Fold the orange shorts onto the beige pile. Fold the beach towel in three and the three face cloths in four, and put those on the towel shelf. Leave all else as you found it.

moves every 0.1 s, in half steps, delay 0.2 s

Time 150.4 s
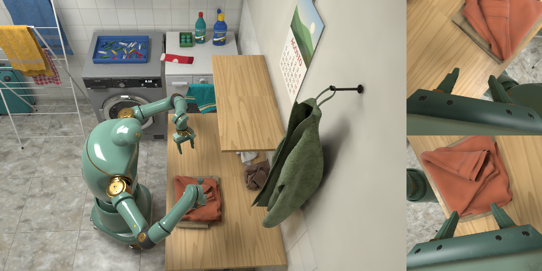C552 R497861419504597523599499488074e444839368 L484860500516594470414498448067e470839578

R470494439511514500500 L524512401503490501496e507496402
R474494442509514501500 L523512404503490501500e501498398
R480496446508512499500e449500482 L524512406503490501500e494502396
R486498465e465496488 L524520417502492499500
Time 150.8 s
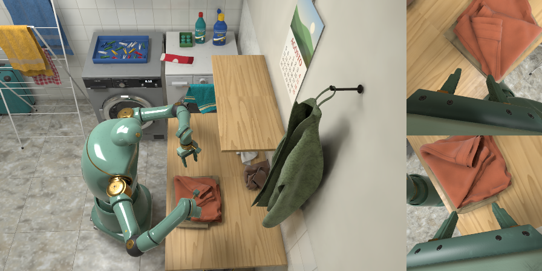C552 R491860405508595531597500476078e430843361 L491863477515596475419498442058e473837552

R492498486502504499505 L520526429499492498500
L520530438498492496500
L520530438498492496500
R500498500500500500497 L519532436497492499500
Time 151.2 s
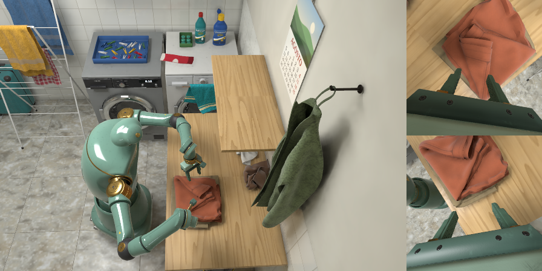C552 R489860399510594533596500471080e425842359 L495866462516596477422498437058e472838538

L517530441497492499500
L512532465
L504534488499498498500
L503534501
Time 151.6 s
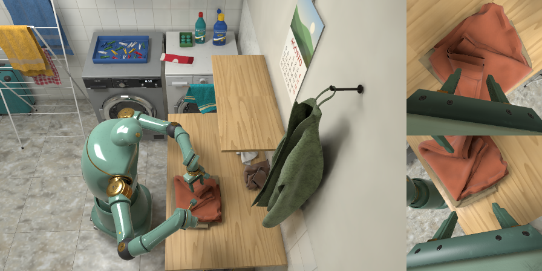C552 R489860399510594533596500471080e426842359 L500873449517596478426498433058e468841523

L501530502
L498520501
hold
hold
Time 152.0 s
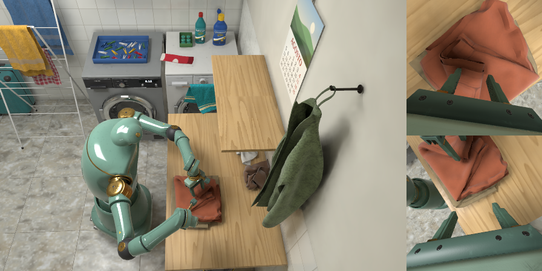C552 R489860399510594533596500471080e426842359 L500881447518596478427498432058e468846523

hold
L505506496
L508512494500500500490
L505510496
